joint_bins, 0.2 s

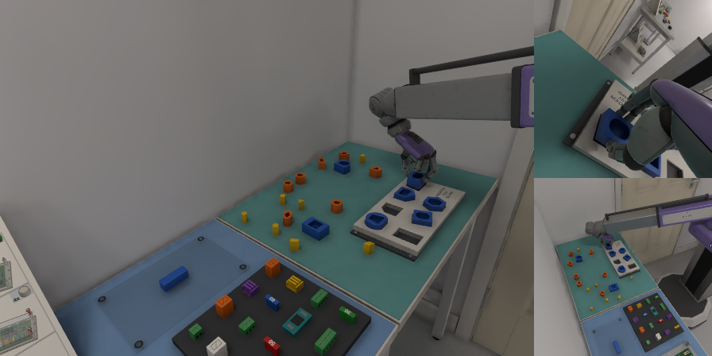R joints 30 74 296 -19 -107 150, 580 -391 793, -2 -1 -100, -100 0 2, 34, tips 15 22 122, 23 71 123, 6 72 123, -8 28 66, -17 31 57. Torso joints 706. Base. Camera 278 510 1272, 63 -62 -47, -72 -69 -6

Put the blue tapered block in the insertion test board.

128 127 129 128 129 128 54 128 128 128 128 128 128 128 128 128 128 128 128 128 128 128 128 128 128 128
